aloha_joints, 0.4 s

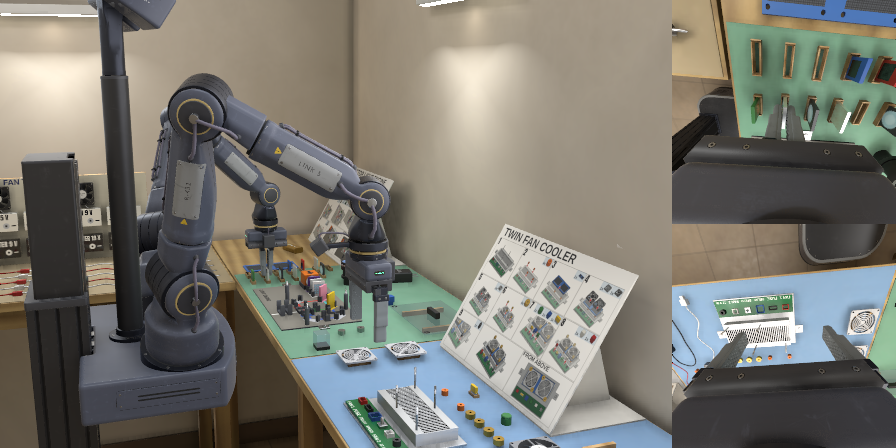R joints -14 6 -35 108 -18 61 -13, 360 -369 161, 0 0 -100, 0 100 0, 110. L joints 53 24 19 103 -34 47 -104, 364 464 32, 0 0 -100, 100 0 0, 6. Torso joints 470. Base. Camera -68 -1518 605, 30 93 -21, 95 -31 0
[0.924, 0.424, 0.340, 1.805, -0.594, 0.815, -1.812, 0.06, -0.236, 0.104, -0.604, 1.893, -0.309, 1.057, -0.223, 1.00, 0.470, 0.000, 0.000, 0.000]

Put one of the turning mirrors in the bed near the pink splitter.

[0.924, 0.404, 0.347, 1.805, -0.580, 0.833, -1.821, 0.00, -0.236, 0.105, -0.604, 1.892, -0.308, 1.057, -0.224, 1.00, 0.470, 0.000, 0.000, 0.000]
